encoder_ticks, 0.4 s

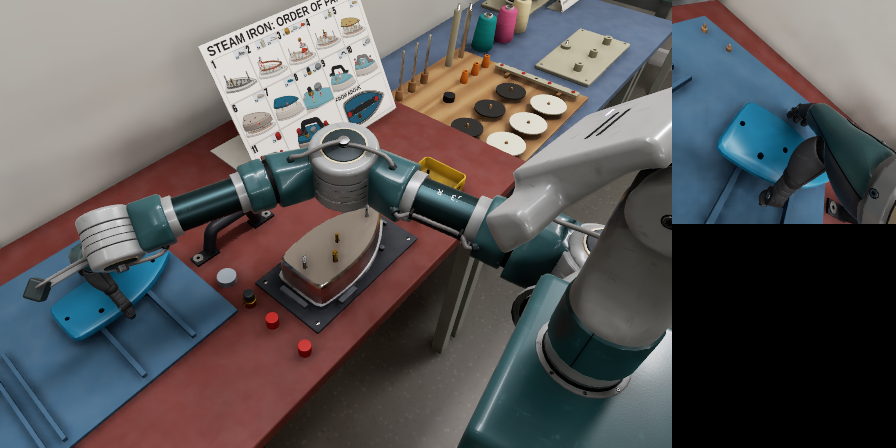R joints 94 1 -99 58 -117 71 -107, 698 109 29, 0 0 -100, 99 -14 0, 96, tips 15 -20 118, 21 113 120, 4 114 121, -12 114 117, -28 112 97. Torso joints 551. Base. Camera 113 308 707, 38 -57 -72, -83 -56 0
3119,2054,921,2713,713,2853,831,96,15,-20,118,21,113,120,4,114,121,-12,114,117,-28,112,97,551,0,0,2048

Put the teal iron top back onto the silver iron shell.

3119,2054,921,2715,712,2854,833,96,15,-15,122,21,105,125,4,106,125,-12,107,121,-28,105,102,551,0,0,2048
